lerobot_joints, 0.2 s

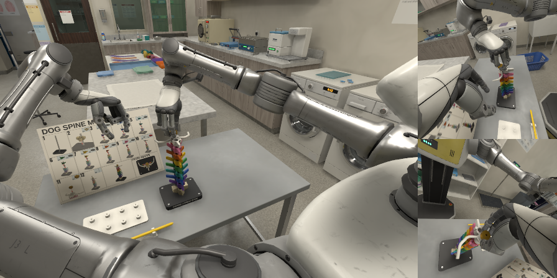R joints 99 10 -52 43 118 -104 -79, 641 124 1051, 0 1 -100, -78 62 0, 18, tips 16 35 133, 26 71 135, 6 68 135, -11 44 70. L joints 72 66 -38 83 119 -90 -14, 648 294 1086, -30 -17 -94, -50 87 0, 21, tips 14 -24 134, 17 -76 136, 7 -47 80, -11 -43 71. Torso joints 629. Base. Camera 20 287 1394, 77 -37 -51, -43 -90 0
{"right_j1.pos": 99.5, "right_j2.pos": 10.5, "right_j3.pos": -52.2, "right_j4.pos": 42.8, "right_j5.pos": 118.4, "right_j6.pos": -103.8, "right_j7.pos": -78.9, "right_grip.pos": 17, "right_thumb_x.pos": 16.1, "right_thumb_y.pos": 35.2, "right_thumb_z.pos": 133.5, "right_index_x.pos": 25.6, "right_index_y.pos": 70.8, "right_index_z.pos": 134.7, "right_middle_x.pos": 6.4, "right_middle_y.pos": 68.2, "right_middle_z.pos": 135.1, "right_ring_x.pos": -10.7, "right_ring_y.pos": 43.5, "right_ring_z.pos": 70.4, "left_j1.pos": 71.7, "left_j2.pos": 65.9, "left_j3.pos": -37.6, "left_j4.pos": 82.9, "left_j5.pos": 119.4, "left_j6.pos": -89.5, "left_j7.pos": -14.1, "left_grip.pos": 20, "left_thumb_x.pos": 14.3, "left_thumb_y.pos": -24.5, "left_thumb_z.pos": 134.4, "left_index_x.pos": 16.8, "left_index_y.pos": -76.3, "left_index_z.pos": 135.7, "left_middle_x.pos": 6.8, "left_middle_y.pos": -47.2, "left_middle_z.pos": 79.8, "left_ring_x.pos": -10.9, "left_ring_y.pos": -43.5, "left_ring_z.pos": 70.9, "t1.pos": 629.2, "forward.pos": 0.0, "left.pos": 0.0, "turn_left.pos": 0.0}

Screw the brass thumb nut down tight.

{"right_j1.pos": 99.5, "right_j2.pos": 10.4, "right_j3.pos": -52.2, "right_j4.pos": 43.0, "right_j5.pos": 118.5, "right_j6.pos": -104.0, "right_j7.pos": -78.7, "right_grip.pos": 1, "right_thumb_x.pos": 17.3, "right_thumb_y.pos": 53.7, "right_thumb_z.pos": 126.9, "right_index_x.pos": 24.5, "right_index_y.pos": 62.4, "right_index_z.pos": 132.5, "right_middle_x.pos": 6.4, "right_middle_y.pos": 57.5, "right_middle_z.pos": 130.7, "right_ring_x.pos": -10.7, "right_ring_y.pos": 43.5, "right_ring_z.pos": 68.1, "left_j1.pos": 71.7, "left_j2.pos": 66.0, "left_j3.pos": -37.5, "left_j4.pos": 83.0, "left_j5.pos": 119.5, "left_j6.pos": -89.5, "left_j7.pos": -14.1, "left_grip.pos": 20, "left_thumb_x.pos": 14.1, "left_thumb_y.pos": -24.5, "left_thumb_z.pos": 134.4, "left_index_x.pos": 16.7, "left_index_y.pos": -76.0, "left_index_z.pos": 135.7, "left_middle_x.pos": 6.8, "left_middle_y.pos": -47.3, "left_middle_z.pos": 80.0, "left_ring_x.pos": -10.9, "left_ring_y.pos": -43.0, "left_ring_z.pos": 70.5, "t1.pos": 629.2, "forward.pos": 0.0, "left.pos": 0.1, "turn_left.pos": 0.0}
